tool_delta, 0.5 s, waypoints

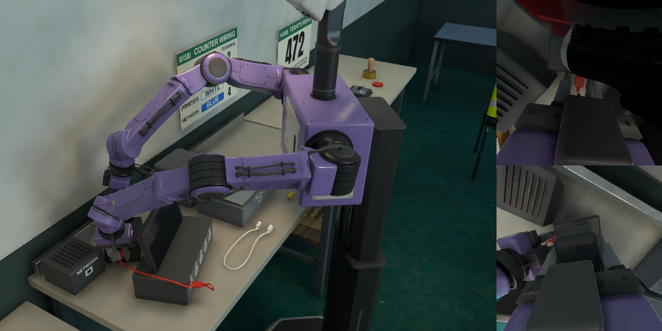R -371 834 1132, -21 98 -2, -10 0 100, 64. L -358 942 1048, -3 96 29, 99 0 10, 30. Base. Camera 992, 1 52 85, 100 -1 0

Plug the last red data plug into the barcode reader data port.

R501499501500500500490 L503498449500501500500 B500500500
